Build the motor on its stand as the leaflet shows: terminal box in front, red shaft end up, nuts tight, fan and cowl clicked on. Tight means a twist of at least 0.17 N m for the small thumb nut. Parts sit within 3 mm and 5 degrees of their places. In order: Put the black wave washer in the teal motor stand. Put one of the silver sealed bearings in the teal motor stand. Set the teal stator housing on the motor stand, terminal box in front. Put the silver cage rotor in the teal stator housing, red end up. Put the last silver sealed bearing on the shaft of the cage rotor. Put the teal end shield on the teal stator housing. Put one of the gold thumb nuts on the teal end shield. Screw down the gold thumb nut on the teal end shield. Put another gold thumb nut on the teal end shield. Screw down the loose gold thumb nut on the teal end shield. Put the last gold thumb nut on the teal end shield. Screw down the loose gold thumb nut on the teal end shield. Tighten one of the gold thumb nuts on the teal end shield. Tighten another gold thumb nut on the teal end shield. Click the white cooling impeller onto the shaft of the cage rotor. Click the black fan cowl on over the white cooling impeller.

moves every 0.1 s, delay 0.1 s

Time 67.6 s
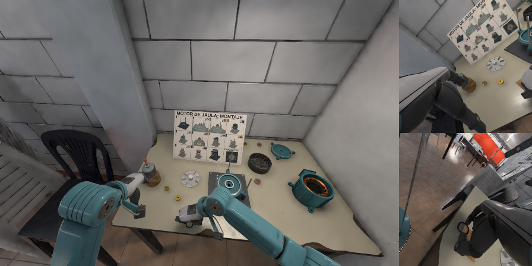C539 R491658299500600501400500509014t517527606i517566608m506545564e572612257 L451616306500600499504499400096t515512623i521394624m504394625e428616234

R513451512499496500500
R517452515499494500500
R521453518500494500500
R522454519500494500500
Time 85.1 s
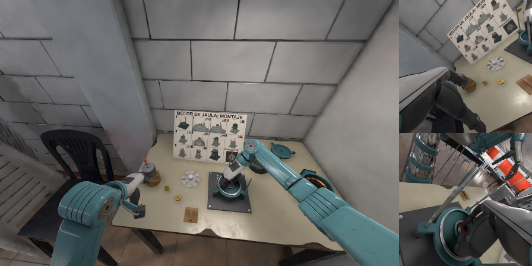C539 R538648335499600501407500464015t517525607i517567608m506544563e583591283 L452615304500600499504499400096t515512623i521394624m504394625e430615231

R500503500
R500504500
R500500500
hold
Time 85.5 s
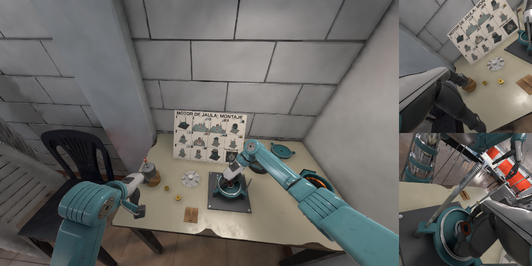C539 R536650337499600501407499464015t517525607i517567608m506544563e582592284 L451616306500600499504499400096t515512623i521394624m504394625e428616234

hold
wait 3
R500500500t500504499i501495498
R500499500t500501500i500499500
Rt500499500i500501500
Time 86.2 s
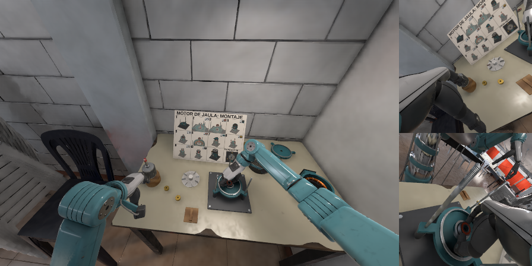C539 R537649335499600501407500464015t517525607i517567608m506544563e583591283 L452615304500600499504499400096t515512623i521394624m504394625e430615231

R500499500t500498500i500502500
R500497500t500497500i500502500
R500494500t500497500i500502500
R501493500t499494500i499507500m500499503
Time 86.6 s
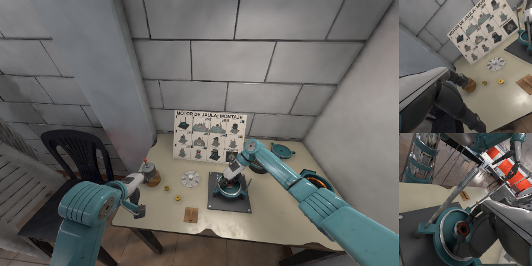C539 R537648335500600501407500464019t517523607i517569608m506544563e583591283 L452615304500600499504499400096t515512623i521394624m504394625e430615231

R501493500t500503499i500496499m500499512
Rt500506499
R500500500t501505499i501494499
R500503500t500503500i500496500
